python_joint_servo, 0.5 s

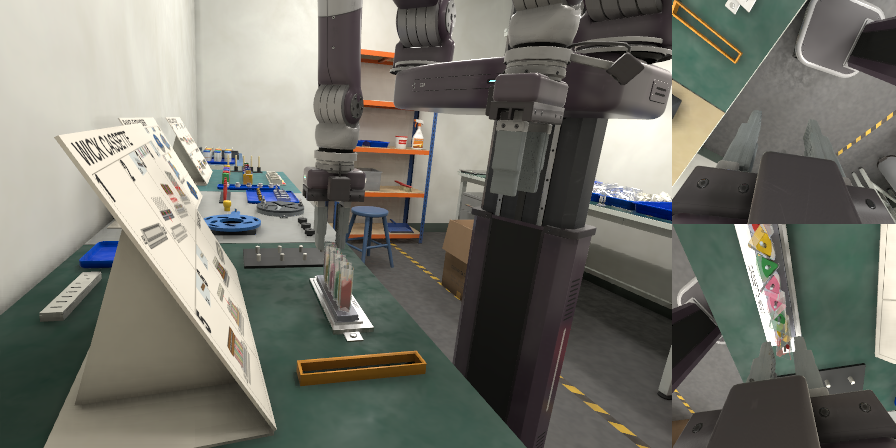R joints -21 66 7 112 1 -6 -47, 357 -75 89, 0 0 -100, 93 -38 0, 25. L joints 0 2 57 117 -1 4 -83, 273 190 227, 0 0 -100, -99 -12 0, 51. Torso joints 886. Base. Camera 746 456 284, -58 -78 -24, -81 59 6
right.servo_j([-0.366, 1.158, 0.118, 1.958, 0.011, -0.096, -0.829])
right.gripper.move(0.025)
left.servo_j([0.003, 0.037, 1.002, 2.039, -0.011, 0.063, -1.440])
left.gripper.move(0.051)
torso.move(0.886)
base.move(0.000, 0.000, 0.000)

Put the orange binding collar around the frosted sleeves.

right.servo_j([-0.219, 1.046, 0.089, 2.134, 0.004, -0.129, -0.969])
right.gripper.move(0.030)
left.servo_j([-0.054, 0.241, 1.066, 1.731, -0.052, 0.101, -0.985])
left.gripper.move(0.048)
torso.move(0.888)
